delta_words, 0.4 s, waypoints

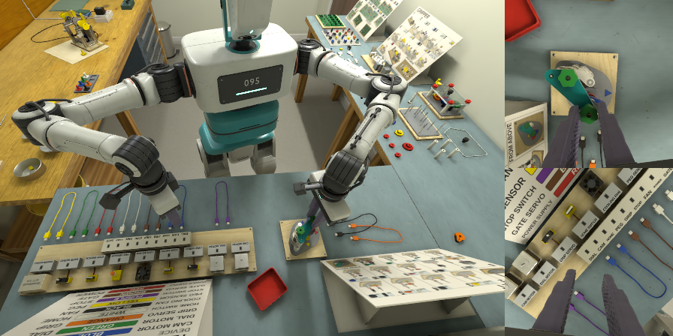R -205 587 261, 0 100 -1, -62 0 79, 36. L 201 640 278, 0 100 0, -28 0 96, 23. Base. Camera 782, 2 81 59, 100 -2 0

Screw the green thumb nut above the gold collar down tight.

R right 0 L down 3 away 1 cw 54 close 23 B500500500
